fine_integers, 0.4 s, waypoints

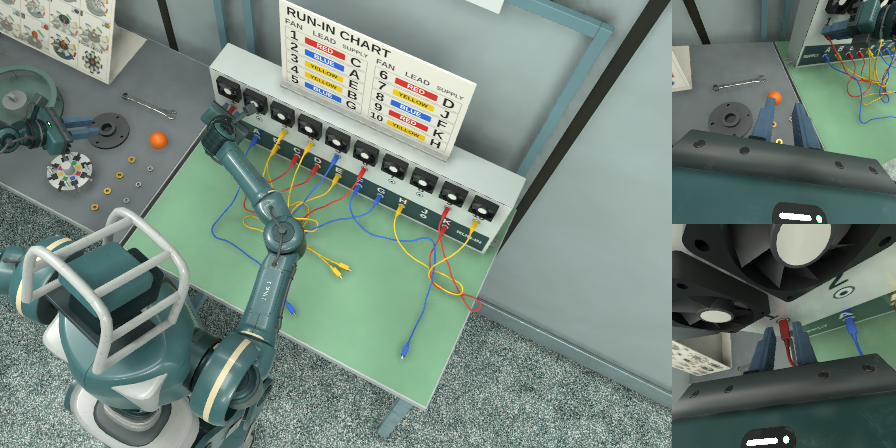R 648 174 153, 71 36 -61, 1 -87 -50, 24. L 414 416 211, 76 -38 -53, -45 -89 0, 24. Base. Camera -130 -476 1593, 39 16 -90, 47 -88 4
64826,17432,15330,-24396,2630,-10171,2370,41382,41637,21090,24987,-5900,13856,2368,0,0,0

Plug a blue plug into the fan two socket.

64205,16832,15928,-24388,2615,-10163,2429,41023,39367,20941,24777,-6572,13537,2427,-7,0,0
